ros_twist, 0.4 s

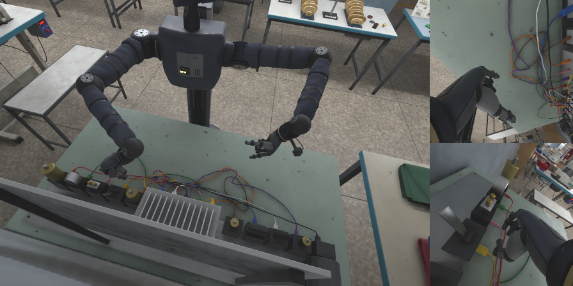R 628 -220 67, 18 -2 -98, -12 -99 0, 14, tips 18 26 107, 17 68 108, 6 44 74, -10 40 66, -21 39 60. L 466 314 154, 9 -94 -34, 3 -33 94, 71, tips 15 12 123, 15 -105 124, 7 -43 74, -10 -40 66, -22 -39 60. Base. Camera 944 188 862, -57 -3 -82, -12 99 5

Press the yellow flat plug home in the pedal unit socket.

right_twist: {linear: {x: 0.014, y: 0.075, z: -0.011}, angular: {x: -0.01, y: 0.06, z: 0.01}}
right_gripper: {position: 0.014}
right_thumb: {thumb_x: 0.000, thumb_y: 0.000, thumb_z: 0.000}
right_index: {index_x: 0.000, index_y: 0.000, index_z: 0.000}
right_middle: {middle_x: 0.000, middle_y: 0.000, middle_z: 0.000}
right_ring: {ring_x: 0.000, ring_y: 0.000, ring_z: 0.000}
right_little: {little_x: 0.000, little_y: 0.000, little_z: 0.000}
left_twist: {linear: {x: 0.000, y: 0.000, z: 0.000}, angular: {x: 0.00, y: 0.00, z: 0.00}}
left_gripper: {position: 0.071}
left_thumb: {thumb_x: 0.000, thumb_y: 0.000, thumb_z: 0.000}
left_index: {index_x: 0.000, index_y: 0.000, index_z: 0.000}
left_middle: {middle_x: 0.000, middle_y: 0.000, middle_z: 0.000}
left_ring: {ring_x: 0.000, ring_y: 0.000, ring_z: 0.000}
left_little: {little_x: 0.000, little_y: 0.000, little_z: 0.000}
cmd_vel: {linear: {x: 0.000, y: 0.000}, angular: {z: 0.000}}
